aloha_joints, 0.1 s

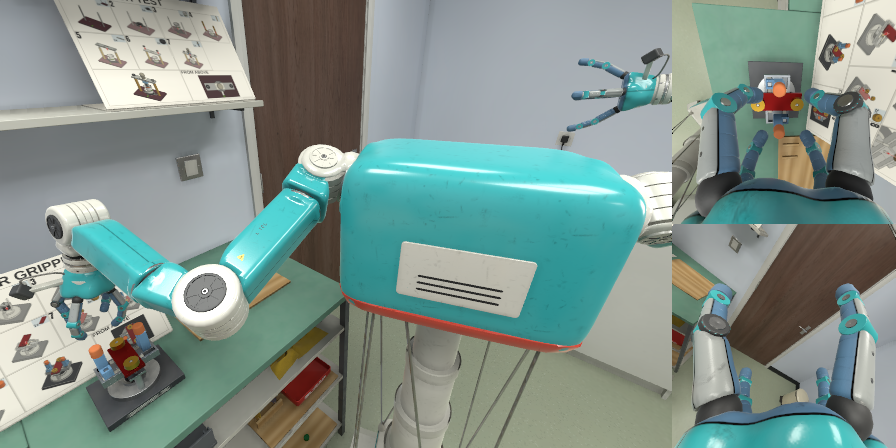R joints 43 56 20 120 -64 74 -90, 363 -235 620, 31 94 -14, 94 -33 -8, 126, tips 0 -73 123, 72 0 123, 0 72 123, -72 0 123. L joints -63 18 87 99 -122 101 35, -278 659 224, -12 15 -98, -44 88 19, 61, tips 0 38 123, 38 0 123, 0 -37 123, -37 0 123. Torso joints 590. Base. Camera -559 65 668, 85 28 -45, 31 -95 1
[-1.104, 0.307, 1.521, 1.733, -2.136, 1.771, 0.609, 0.49, 0.000, 0.038, 0.123, 0.038, 0.000, 0.123, 0.000, -0.037, 0.123, -0.037, 0.000, 0.123, 0.751, 0.975, 0.353, 2.092, -1.119, 1.287, -1.573, 1.00, 0.000, -0.073, 0.123, 0.072, 0.000, 0.123, 0.000, 0.072, 0.123, -0.072, 0.000, 0.123, 0.590, 0.000, 0.000, 0.000]

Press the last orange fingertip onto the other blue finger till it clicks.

[-1.110, 0.304, 1.522, 1.759, -2.135, 1.779, 0.576, 0.49, 0.000, 0.037, 0.123, 0.038, 0.000, 0.123, 0.000, -0.037, 0.123, -0.037, 0.000, 0.123, 0.755, 0.976, 0.352, 2.091, -1.119, 1.287, -1.570, 1.00, 0.000, -0.073, 0.123, 0.072, 0.000, 0.123, 0.000, 0.072, 0.123, -0.072, 0.000, 0.123, 0.588, 0.000, 0.000, 0.000]
